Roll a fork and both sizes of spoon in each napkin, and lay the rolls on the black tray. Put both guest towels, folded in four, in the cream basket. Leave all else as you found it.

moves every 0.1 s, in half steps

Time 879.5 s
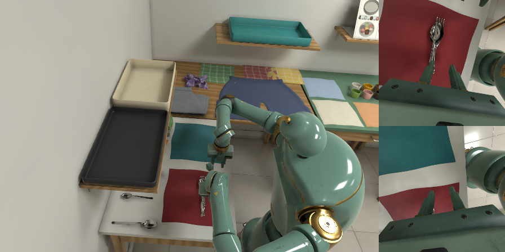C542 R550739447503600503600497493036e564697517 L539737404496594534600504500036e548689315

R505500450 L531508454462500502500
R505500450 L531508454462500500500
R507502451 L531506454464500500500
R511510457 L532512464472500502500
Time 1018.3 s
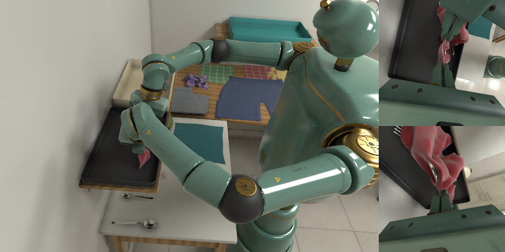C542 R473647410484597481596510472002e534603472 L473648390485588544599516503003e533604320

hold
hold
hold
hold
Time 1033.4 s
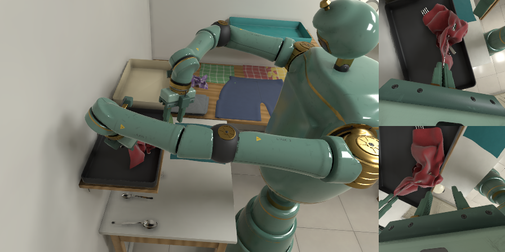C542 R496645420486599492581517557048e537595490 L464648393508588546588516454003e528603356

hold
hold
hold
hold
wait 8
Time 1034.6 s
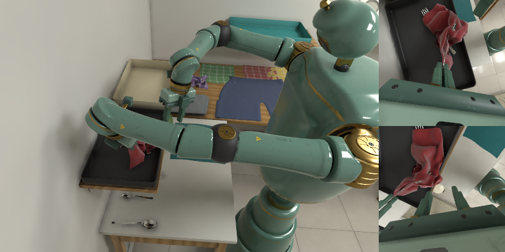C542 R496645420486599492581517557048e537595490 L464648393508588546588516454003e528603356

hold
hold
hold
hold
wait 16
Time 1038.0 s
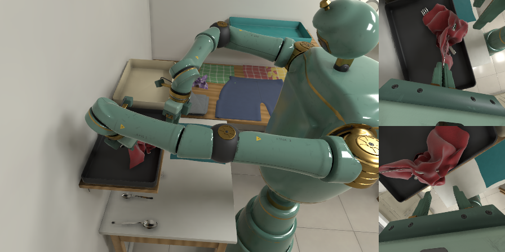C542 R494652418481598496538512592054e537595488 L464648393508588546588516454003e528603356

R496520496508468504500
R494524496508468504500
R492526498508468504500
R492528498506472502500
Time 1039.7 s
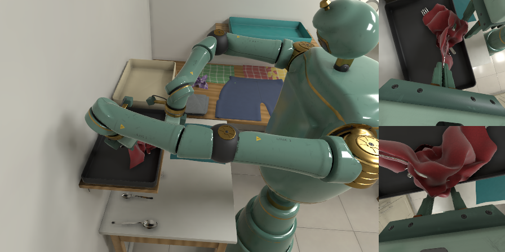C542 R491665417479598497508504600040e535601483 L464648393508588546588516454003e528603356

hold
R500500500500500500493
hold
R502500500500500500493
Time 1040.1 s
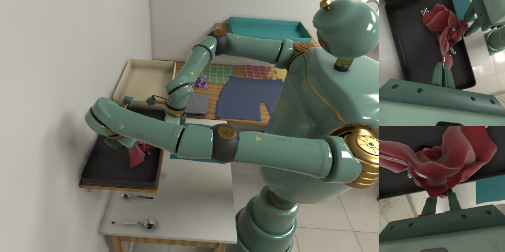C542 R491665417479598497508504600026e535601483 L464648393508588546588516454003e528603356

R502498500
R502498500500500500493
hold
R502500500500500500496
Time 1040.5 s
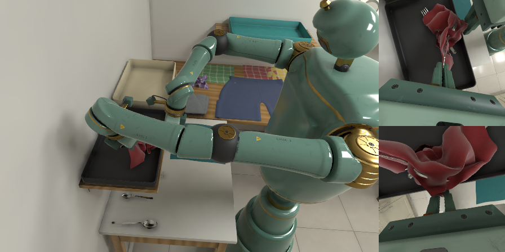C542 R491665417479598497508504600012e535601483 L464648393508588546588516454003e528603356

hold
R500498500500500500497
hold
hold
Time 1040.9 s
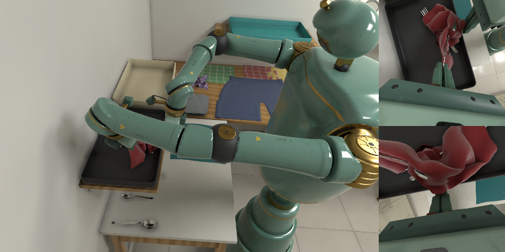C542 R491665417479598497508504600003e535601483 L464648393508588546588516454003e528603356

R502500500
R502500500500500500497
hold
hold
R502498500500500500504
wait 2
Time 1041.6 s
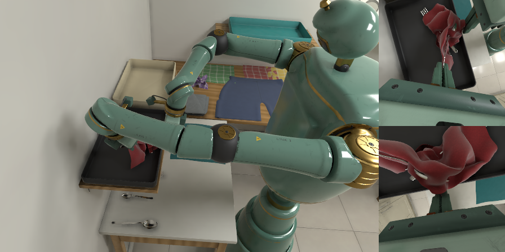C542 R491665417479598497508504600003e535601483 L464648393508588546588516454003e528603356

R500500500
hold
hold
hold
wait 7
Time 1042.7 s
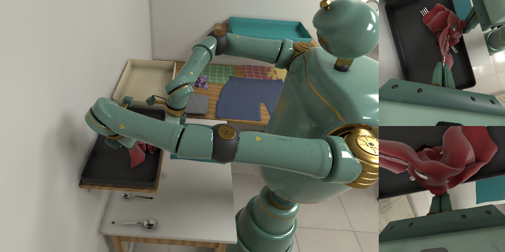C542 R491665417479598497508504600003e535601483 L464648393507588546588516454003e528603356

hold
hold
hold
hold
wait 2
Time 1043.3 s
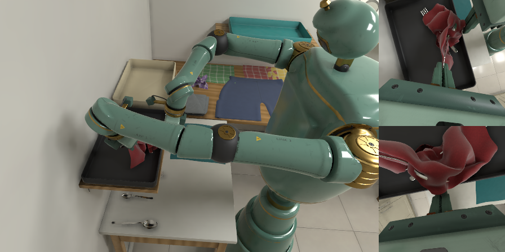C542 R491665417479598497508504600003e535601483 L464648393508588546588516454003e528603356

hold
hold
hold
hold
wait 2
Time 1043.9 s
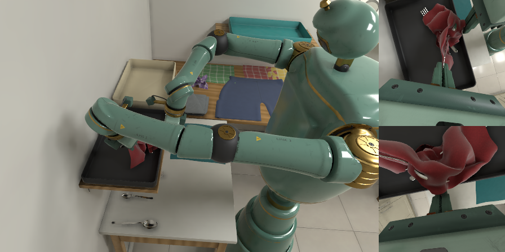C542 R491665417479598497508504600003e535601483 L464648393508588546588516454003e528603356

hold
hold
hold
hold
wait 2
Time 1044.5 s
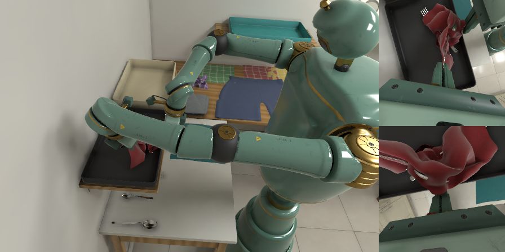C542 R491665417479598497508504600003e535601483 L464648393508588546588516454003e528603356

hold
hold
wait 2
R502496502
R502482502498502500500 L502500500e503496524
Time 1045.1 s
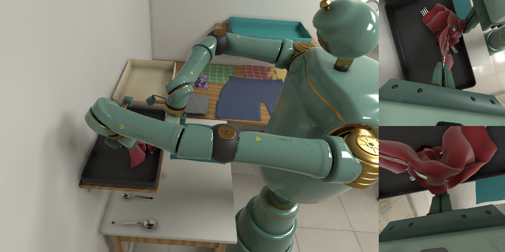C542 R491665417479598497508505600003e535601483 L464648393508588546588516454003e528603356

R502462504498506500500 L502502500e503500524
R500436508498512500500 L500504500500498500500e498502504
R499422510496518500500 L498506500500494502500e498516462
R488430509494522502500 L494508494502484508500e495524408
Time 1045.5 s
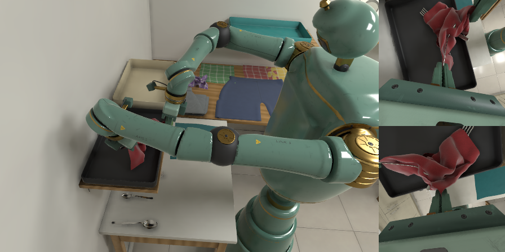C542 R491653419479598497516507598003e536594485 L463649394507589546588516456003e528604354

R480448509494522504500 L489508489507474512500e500528392
R473458510492522504500 L489512487509468512500
R471460514492524504500 L487510489509466512500
R469462516492526504500 L485512489507466514500
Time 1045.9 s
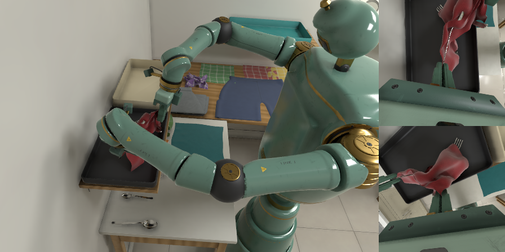C542 R484643421475597495534513593003e537590487 L461651391486586550594527480003e529609334

R469466514492524506500 L481514487505466516500
R462476506490524509500 L475522487503466516500
R456484503490526509500 L469530488503466516500
R454488501490528509500 L465534488503466516500
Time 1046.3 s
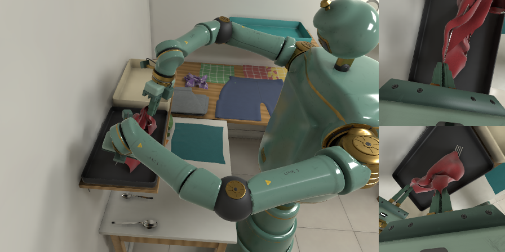C542 R477639423471595494548520585003e537590485 L457655390468582547593536501003e531613326

R454492501490526509500 L467534488503466516500
R460496498490524509500 L473530491501472514500
R468498498492522508500 L480530493499480510500
R474500497494518508500 L484528493498488504500
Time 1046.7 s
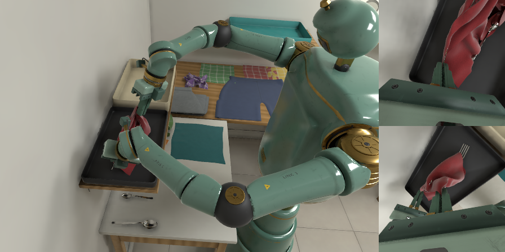C542 R468638422464593493562529573003e536592482 L451662389451577541587545520003e532617324

R480504495494514506500 L488528493498494502500e498506508
R486504497496510504500 L492524492
R492500498498508504500 L494516494
R496498500
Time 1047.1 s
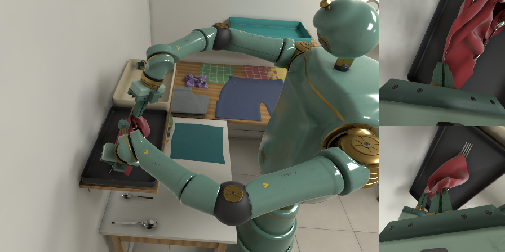C542 R465640421462592493566533568003e535594480 L449665389450576541587545521003e532618326

hold
hold
L500508494
L500508494
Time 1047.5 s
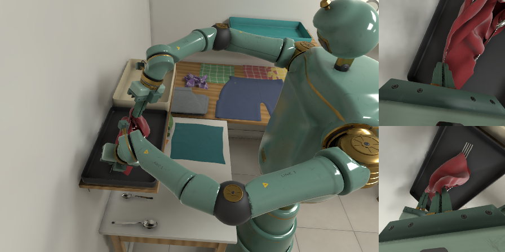C542 R465640421461592493566533568003e535594480 L449665389450576541587545521003e532618326

hold
hold
L500506494498500498521
L502506492
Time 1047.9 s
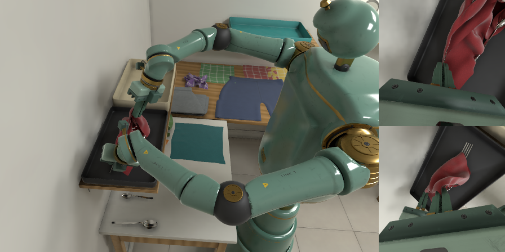C542 R465640421461592493566533568003e535594480 L449665388450577541587545521018e532618326

L504504494
L504494500
hold
hold
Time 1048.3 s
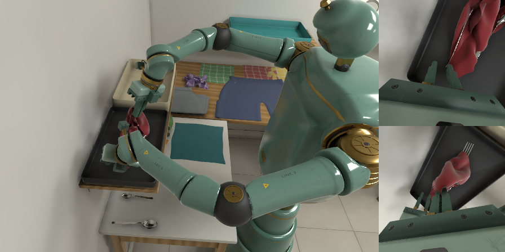C542 R465640421461592493566533568003e535594480 L450665388451577540587545521024e532617325

hold
hold
hold
hold
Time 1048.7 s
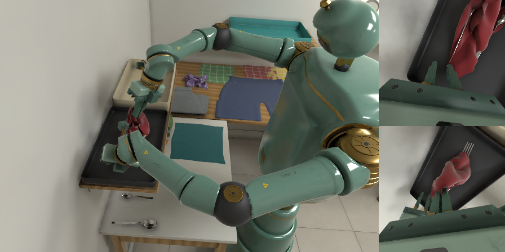C542 R465640421461592493566533568003e535594480 L450665388451577540587545521024e532617325

hold
L502500502
hold
L502500502
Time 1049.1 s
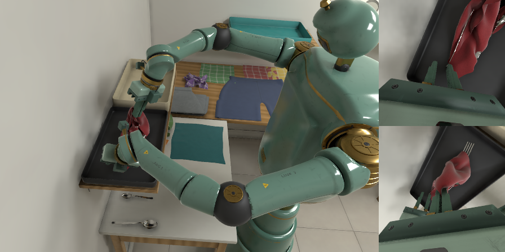C542 R465640421461592493566533568003e535594480 L450665388451577540587545521024e532617325

hold
hold
hold
R502494502 L502494498
R502488502500502500500 L504486494
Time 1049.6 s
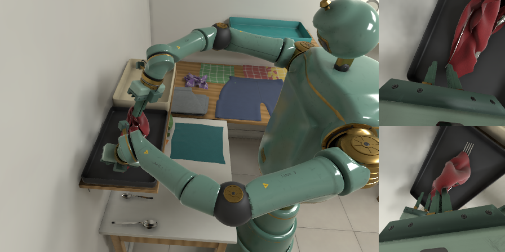C542 R465639421461592493566533568003e535594480 L450665388451577540587545521024e532617325

R502480504498504498500 L505476490
R504476504498506498500 L507472488502498496500
R502474506498506502500 L509472487506494492500
R500474506496508502500 L509474489511488489500
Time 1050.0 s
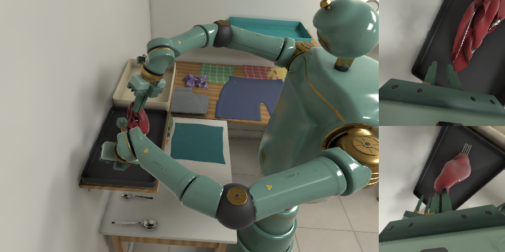C542 R465634422461592493568534565003e536591480 L451659385452578541588541525024e533615322

R500474506496510502500 L513478489517482485500
R502476506496510504500 L517478489521478483500
R502476504496508504500 L519476487521478483500
R502476502496508504500 L519476487519478483500
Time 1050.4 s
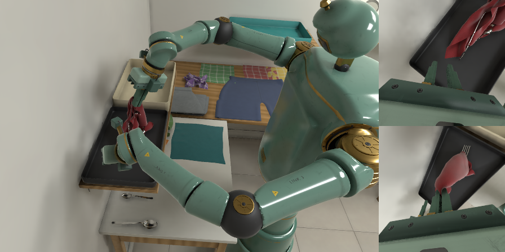C542 R465629423458591493572537559003e536589482 L455655383455577545586525544024e534613317

R502478502496510504500 L519476487519478483500
R502478502496510504500 L517478489519480483500
R502480502496508504500 L516484491519480481500
R500480504496508502500 L514490491519478481500
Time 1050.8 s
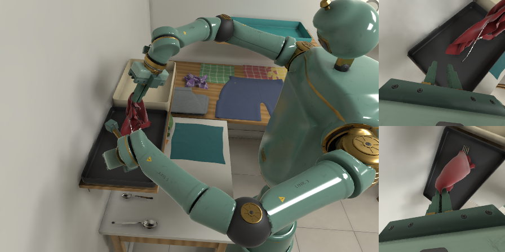C542 R465626424456589494574541554003e537587483 L458651381457576548581509558024e536612313

R502480504496508502500 L512492493519478481500
R504480504496508502500 L512492493519480479500
R504480504496510504500 L512492493517480479500
R502480504496510502500 L512490493517480479500
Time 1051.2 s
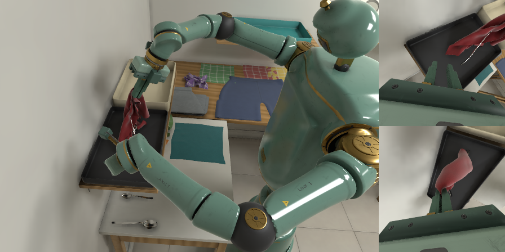C542 R466621425453588494577544546003e538586484 L460649379461576552569487571024e538612310

R500482502496508502500 L510492493517480479500e507492488
R500482500496508502500 L510494491517478479500
R502480502496508504500 L512494491517478479500
R502480502496508504500 L512492493517480481500
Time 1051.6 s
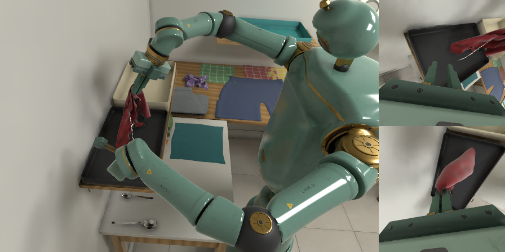C542 R466618425451587494579547541003e538584485 L462648378464575556553468578024e539611307

R502484502498506502500 L510494495513486485500
R502490502498504502500 L506494498509490489500
hold
R502498502
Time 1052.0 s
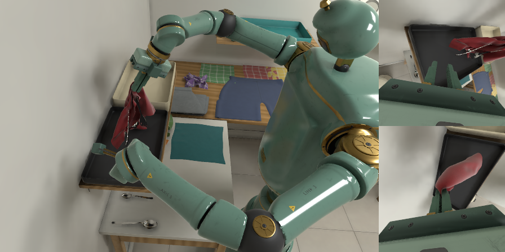C542 R466616425450586494579548538003e539583485 L463647377465574558546460579024e540611305

hold
hold
hold
hold
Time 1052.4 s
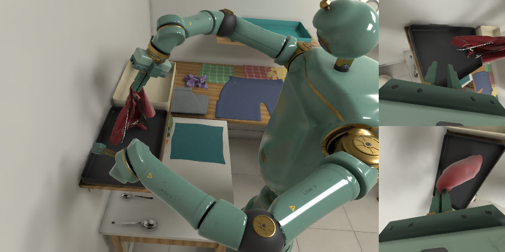C542 R466616425450586494579548538003e539583485 L463647377465574558546460579024e540611305

hold
hold
hold
hold
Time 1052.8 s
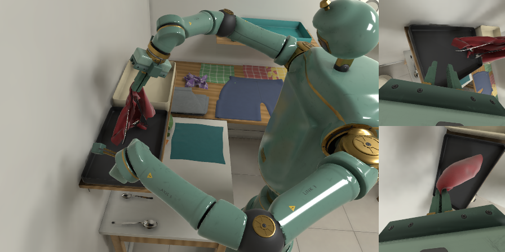C542 R466616425450586494579548538003e539583485 L463647377465574558546460579024e540611305

hold
hold
hold
hold
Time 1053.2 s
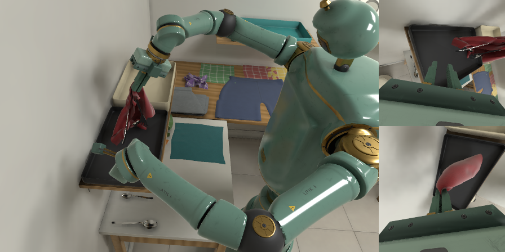C542 R466616425450586494579548538003e539583485 L463647377465574558546460579024e540611305

hold
hold
hold
L502498502500504504510
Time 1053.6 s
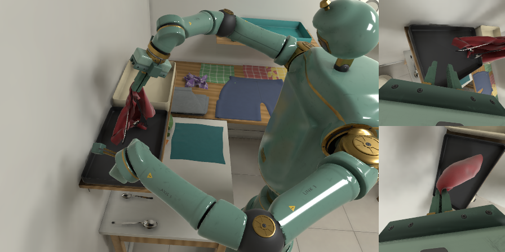C542 R466616425450586494579548538003e539583485 L463647377465574558547460579024e540611305

L502496506498510508500
L501494510495516512500
L499494512493522516500
L499494514493526518500
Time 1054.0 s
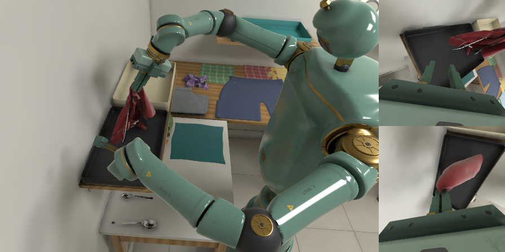C542 R466616425450586494579548538003e539583485 L463646379465572560561468573034e540612307

L501492516493526520500
L501492516493524520500
L503492516493526520500
L501492516491526521500
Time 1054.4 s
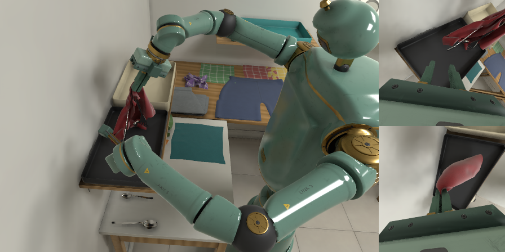C542 R466616425450586494579548538003e539583485 L463645382467570563577482561034e538613309

L501492516491526521500
L499492516493524520500
L501492516493524518500
L501490516493526518500
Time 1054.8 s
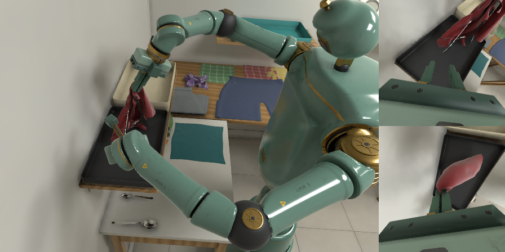C542 R466616425450586494579548538003e539583485 L462643386468569565589498546034e537614312

L501490516493526520500
L499492516493526520500
L499490516491526521500
L499492514491524521500
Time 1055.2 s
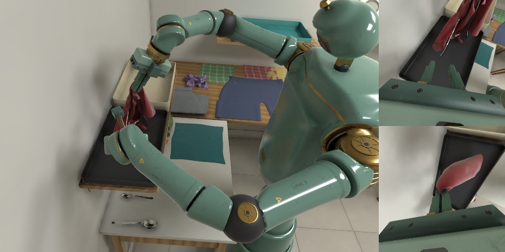C542 R466616425450586494579548538003e539583485 L462642389471569567595514527034e535614316

L501490514493524520500e493494512
L501492514493524518500
L501492514493524518500
L503494512495520514500
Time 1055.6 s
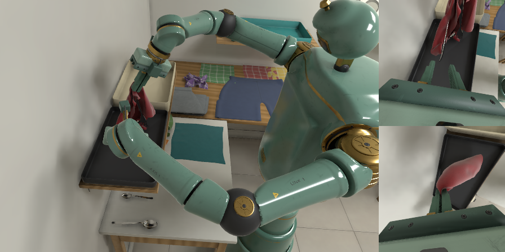C542 R466616425450586494579548538003e539583485 L461640392473568568596528509034e534614319

L502496506497514510500
hold
hold
hold
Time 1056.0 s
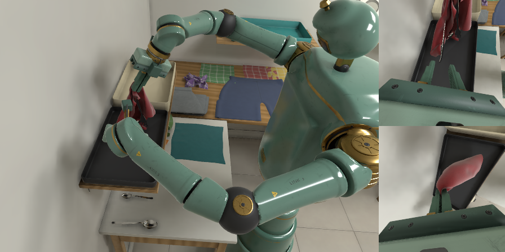C542 R466616425450586494579548538003e539583485 L461640392474568568595531505034e533614320

L496504508498504496496
L493510516498508492500
L488516527495512486496
L488520533495514482500
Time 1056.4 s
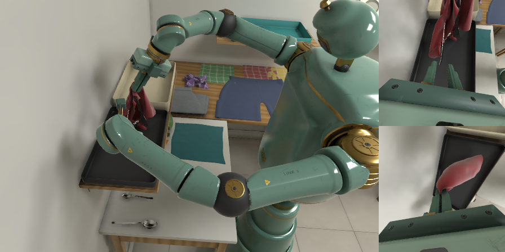C542 R466616425450586494579548538003e539583485 L459643396485571568597524497026e531613328

L494522536495512486500
L498522530498506494500
L499522524
L499520518
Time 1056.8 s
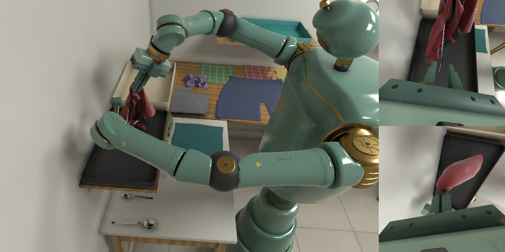C542 R466616426450586494579548538003e539583485 L458647402491573568598519493026e528612342

L499516514500500500503
L501508512
L500502508500498500496
hold
